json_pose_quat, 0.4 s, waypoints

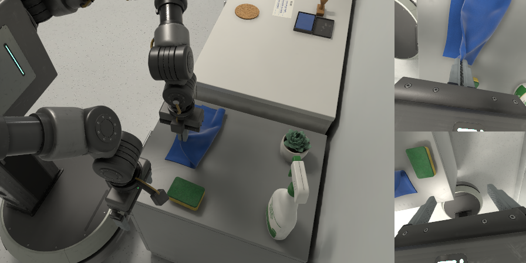R 511 -97 178, 0 0 -100, 0 -100 0, 110. L 527 153 106, 0 0 -100, 100 4 0, 3. Camera 740 -319 886, -19 53 -83, 94 34 0
{"right": {"position": [0.511, -0.097, 0.178], "rotation": [0.000, 1.000, 0.000, 0.000], "gripper": 0.110}, "left": {"position": [0.527, 0.153, 0.106], "rotation": [0.000, -0.692, -0.722, 0.000], "gripper": 0.003}}

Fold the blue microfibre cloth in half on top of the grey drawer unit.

{"right": {"position": [0.511, -0.096, 0.178]}, "left": {"position": [0.512, 0.147, 0.096], "rotation": [0.000, -0.697, -0.717, 0.001], "gripper": 0.004}}
